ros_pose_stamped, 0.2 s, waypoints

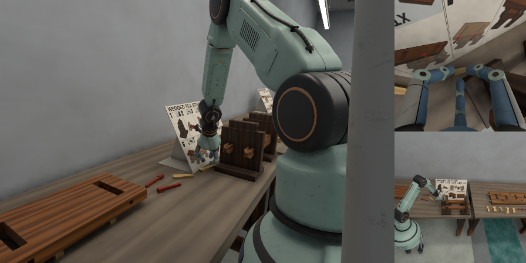R 390 -400 48, 18 -39 -90, -82 -57 8, 26, tips 0 -22 145, 18 11 145, -18 10 145. Base. Camera -35 396 399, 51 -83 -25, -85 -53 4
pose: {position: {x: 0.3903, y: -0.3999, z: 0.0479}, orientation: {x: 0.870, y: -0.442, z: 0.173, w: 0.135}}
gripper: {position: 0.0260}
thumb: {thumb_x: 0.0000, thumb_y: -0.0216, thumb_z: 0.1453}
index: {index_x: 0.0183, index_y: 0.0105, index_z: 0.1450}
middle: {middle_x: -0.0176, middle_y: 0.0103, middle_z: 0.1448}
base: {forward: 0.0000, left: 0.0000, turn_left: 0.000}

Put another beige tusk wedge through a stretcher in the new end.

pose: {position: {x: 0.3903, y: -0.4004, z: 0.0484}, orientation: {x: 0.869, y: -0.442, z: 0.172, w: 0.138}}
gripper: {position: 0.0266}
thumb: {thumb_x: 0.0000, thumb_y: -0.0236, thumb_z: 0.1473}
index: {index_x: 0.0203, index_y: 0.0115, index_z: 0.1470}
middle: {middle_x: -0.0206, middle_y: 0.0123, middle_z: 0.1468}
base: {forward: 0.0002, left: 0.0005, turn_left: 0.000}
